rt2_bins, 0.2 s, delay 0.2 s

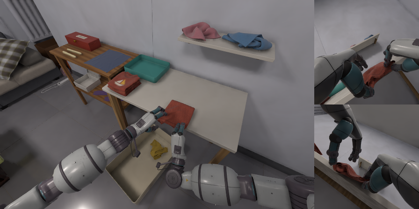R 631 -26 751, 97 -10 -24, 24 10 96, 3, tips 21 43 154, 30 65 156, 6 67 156. L 641 90 768, 64 -45 -63, -52 36 -78, 74, tips 21 -11 153, 30 -105 155, 5 -105 155. Base. Head 12 48. Camera 216 17 1381, 66 14 -74, 21 -98 0

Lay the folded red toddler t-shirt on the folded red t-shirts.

0 128 128 128 128 128 128 255 128 128 128 128 128 128 128 128 128 128 129 128 128 128 128 95 128 128 128 128 128 128 128 128 128 128 128 128 128 128
